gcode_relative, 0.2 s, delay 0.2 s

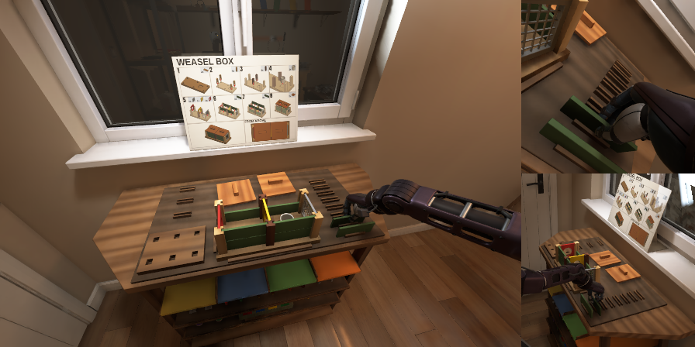R 457 -387 49, 0 0 -100, 100 -2 0, 4, tips 12 30 105, 21 47 106, 5 48 106, -8 34 55, -18 33 50. Base. Head -12 36. Camera 136 -22 510, 79 -17 -59, -21 -98 0

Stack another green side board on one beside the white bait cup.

G91 G1 X0.6 Y-0.1 Z10.6 A0.0 B0.0 C0.0 S0.0
M100 (thumb) 1.1 3.8 -1.5
M100 (index) -0.4 -2.0 -1.4
M100 (middle) 0.1 -0.4 -1.0
M100 (ring) 0.0 0.7 -1.6
M100 (little) 0.9 0.0 -2.1
